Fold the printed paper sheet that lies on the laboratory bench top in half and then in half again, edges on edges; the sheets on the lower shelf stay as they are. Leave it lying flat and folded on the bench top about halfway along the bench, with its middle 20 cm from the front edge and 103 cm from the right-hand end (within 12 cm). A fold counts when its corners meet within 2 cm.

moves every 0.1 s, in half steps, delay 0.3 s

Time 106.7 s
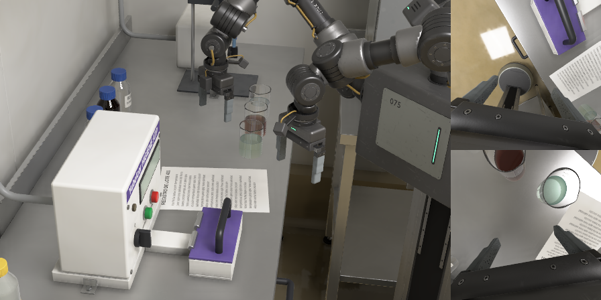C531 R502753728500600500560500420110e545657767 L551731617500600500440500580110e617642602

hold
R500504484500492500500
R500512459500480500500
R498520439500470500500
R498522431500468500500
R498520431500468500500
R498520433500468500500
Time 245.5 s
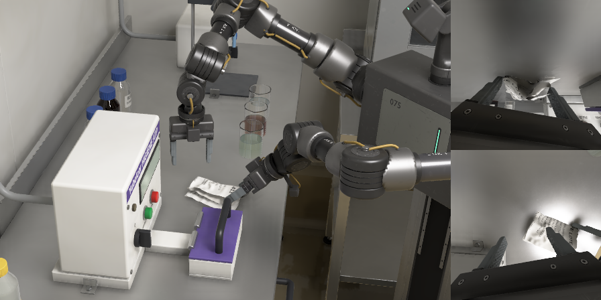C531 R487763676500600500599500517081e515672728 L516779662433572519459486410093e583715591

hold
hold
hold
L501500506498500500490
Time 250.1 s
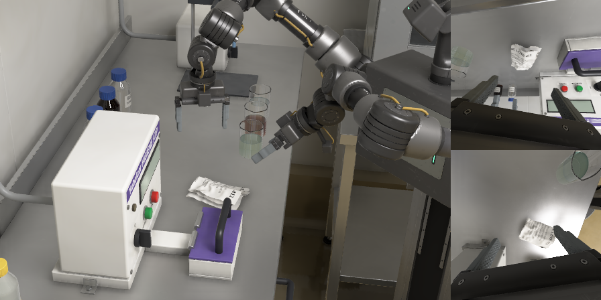C531 R494743687500600500599500517110e525660740 L533742656433572519459486410110e591684584

hold
hold
hold
hold
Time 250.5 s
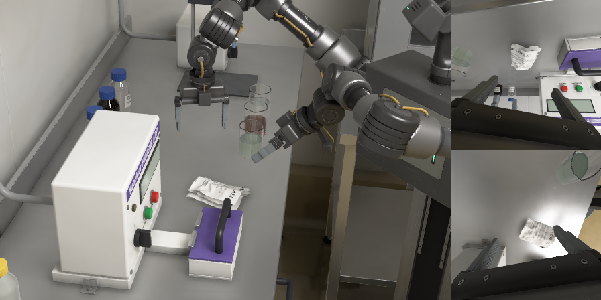C531 R494743687500600500599500517110e525660740 L533742656433572519459486410110e591684584

hold
hold
hold
hold
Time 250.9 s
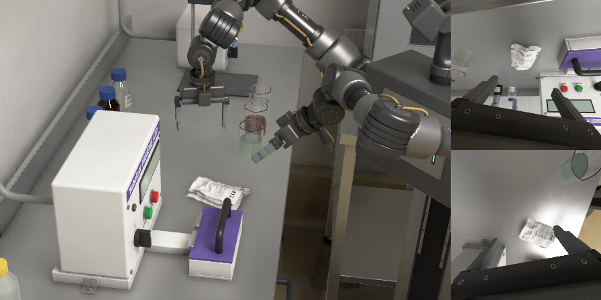C531 R494743687500600500599500517110e525660740 L533742656433572519459486410110e591684584

done
